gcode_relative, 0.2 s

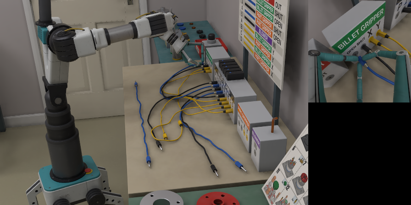R 770 -95 36, 56 -55 -62, -78 -8 -62, 13, tips 0 -11 167, 13 7 166, -11 7 165. Base. Camera -250 -1905 877, 33 83 -45, 91 -40 -6

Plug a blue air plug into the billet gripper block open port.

G91 G1 X-3.4 Y1.7 Z1.2 A-1.1 B-2.4 C1.5 S14.2
M100 (thumb) 0.0 -0.9 0.0
M100 (index) 4.3 1.9 1.4
M100 (middle) -4.0 1.9 1.3
